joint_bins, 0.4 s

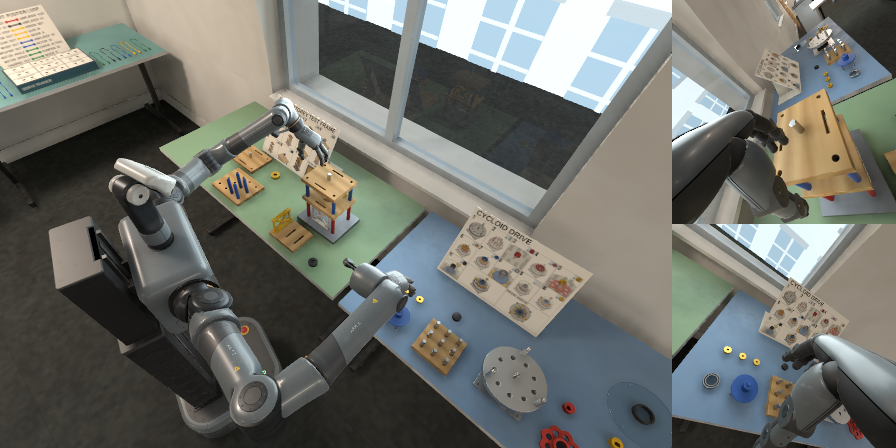R joints 69 108 -66 106 -83 53 -162, 539 -359 305, 0 0 -100, 100 0 0, 96, tips 17 -13 122, 29 106 123, 6 107 125, -18 107 121. L joints 46 55 -12 94 81 -85 -22, 642 269 304, 8 -2 -100, -61 79 -6, 72, tips 16 -3 124, 28 -91 125, 6 -91 125, -13 -40 66. Torso joints 591. Base. Camera 140 -670 1207, 35 52 -78, 85 -52 3

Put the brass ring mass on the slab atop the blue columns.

128 128 128 128 128 128 128 255 128 128 128 128 128 128 128 128 128 128 128 128 86 145 148 132 120 143 133 190 128 128 128 128 128 128 128 128 128 128 128 128 128 128 128 128
